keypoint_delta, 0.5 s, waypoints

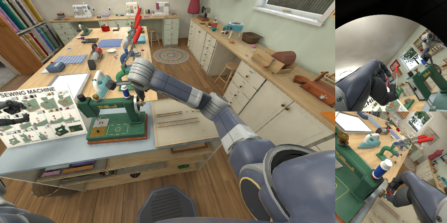R -126 382 413, 0 100 6, -31 -5 95, 3, tips 15 38 124, 24 56 125, 6 56 125, -10 43 56, -22 42 51. L -569 352 299, 68 41 61, -29 91 -29, 12, tips 17 -28 106, 17 -66 108, 6 -43 74, -10 -40 66, -21 -39 59. Base. Head -11 50. Camera 624, 0 77 64, 100 0 0

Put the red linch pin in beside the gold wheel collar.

R501503500498500504500500496t502514495i498491497m500492496r500500500l500500500 L500500500t500500500i500500500m500499499r500500500l500500499 B500500500
